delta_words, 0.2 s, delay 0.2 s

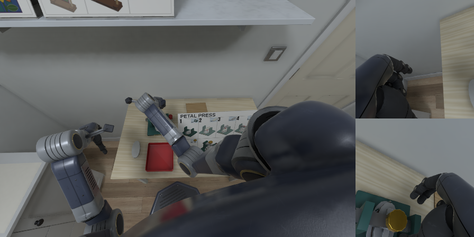R -126 612 456, 0 100 0, 20 0 98, 59, tips 15 10 124, 23 84 126, 6 83 125, -10 40 66, -21 39 59. L -325 507 223, 0 100 0, 46 0 -89, 72, tips 15 12 123, 16 -106 124, 6 -43 74, -10 -40 66, -21 -39 60. Base. Head -27 57. Camera 788, 0 84 55, 100 0 0

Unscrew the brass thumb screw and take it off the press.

R down 11 cw 46t500500500m500500500r500500499l499500499 L right 0 tipaway 0t500500500i500500500m500500500r500500500l500500500 B500500500
